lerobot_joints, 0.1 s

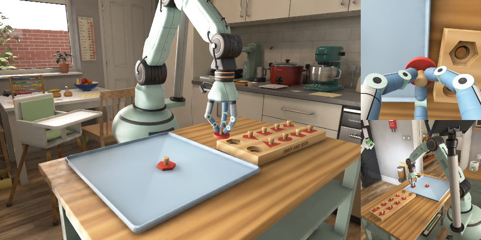R joints 6 23 99 1 50 -69, 485 -53 986, 0 -1 -100, 46 89 -1, 13, tips 0 -14 146, 12 7 146, -14 8 146. Torso joints 280. Base. Camera 1022 -637 1224, -76 59 -26, 61 79 0
{"j1.pos": 6.0, "j2.pos": 23.0, "j3.pos": 99.2, "j4.pos": 0.5, "j5.pos": 50.4, "j6.pos": -68.8, "grip.pos": 9, "thumb_x.pos": 0.0, "thumb_y.pos": -13.8, "thumb_z.pos": 146.0, "index_x.pos": 12.1, "index_y.pos": 7.0, "index_z.pos": 146.2, "middle_x.pos": -13.7, "middle_y.pos": 7.9, "middle_z.pos": 146.1, "t1.pos": 280.0, "forward.pos": 0.0, "left.pos": 0.0, "turn_left.pos": 0.0}

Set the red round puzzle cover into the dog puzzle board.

{"j1.pos": 1.9, "j2.pos": 26.9, "j3.pos": 92.0, "j4.pos": 0.4, "j5.pos": 53.4, "j6.pos": -66.5, "grip.pos": 0, "thumb_x.pos": 0.0, "thumb_y.pos": -3.7, "thumb_z.pos": 140.8, "index_x.pos": 0.1, "index_y.pos": -0.8, "index_z.pos": 139.3, "middle_x.pos": -0.2, "middle_y.pos": 0.3, "middle_z.pos": 138.6, "t1.pos": 280.0, "forward.pos": 0.0, "left.pos": 0.0, "turn_left.pos": 0.0}
